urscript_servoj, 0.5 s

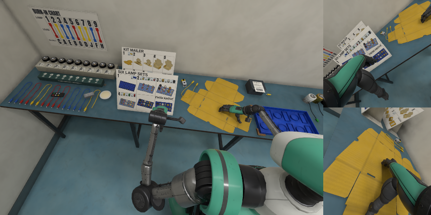R joints 43 16 -35 59 60 -60 -49, 583 -94 798, 1 1 -100, 50 87 1, 96, tips 14 -36 107, 21 129 107, 4 131 108, -13 131 104, -31 125 83. L joints -17 39 45 137 57 -95 5, 335 402 1039, 0 0 -100, -100 0 0, 96, tips 15 12 123, 21 -106 124, 4 -106 125, -13 -107 122, -28 -104 102. Torso joints 314. Base. Camera -78 386 1746, 58 4 -82, 13 -99 5
servoj([0.7515, 0.2841, -0.6184, 1.0255, 1.0499, -1.0444, -0.8507]) # right
rq_move(0) # right
set_thumb([0.014, -0.036, 0.107]) # right
set_index([0.021, 0.129, 0.107]) # right
set_middle([0.004, 0.131, 0.108]) # right
set_ring([-0.013, 0.131, 0.104]) # right
set_little([-0.031, 0.125, 0.083]) # right
servoj([-0.2889, 0.6823, 0.7915, 2.3985, 0.9993, -1.6500, 0.0909]) # left
rq_move(0) # left
set_thumb([0.015, 0.012, 0.123]) # left
set_index([0.021, -0.106, 0.124]) # left
set_middle([0.004, -0.106, 0.125]) # left
set_ring([-0.013, -0.107, 0.122]) # left
set_little([-0.028, -0.104, 0.102]) # left
set_torso([0.314])
set_base([0.000, 0.000, 0.0000])

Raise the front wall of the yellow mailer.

servoj([0.7414, 0.2886, -0.6180, 1.0280, 1.0571, -1.0501, -0.8630]) # right
set_thumb([0.016, -0.036, 0.106]) # right
set_index([0.023, 0.129, 0.109]) # right
set_middle([0.005, 0.134, 0.106]) # right
set_ring([-0.014, 0.130, 0.107]) # right
set_little([-0.034, 0.123, 0.086]) # right
servoj([-0.2876, 0.6843, 0.7899, 2.3981, 0.9990, -1.6503, 0.0925]) # left
set_base([0.000, 0.000, -0.0001])
